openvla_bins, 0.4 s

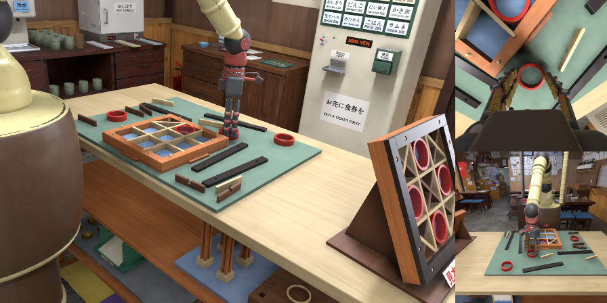R 4 -82 1269, -9 91 42, -8 -42 90, 67. Base. Camera 507, 8 -90 -42

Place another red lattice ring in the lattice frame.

116 104 98 128 135 131 114 128 128 128
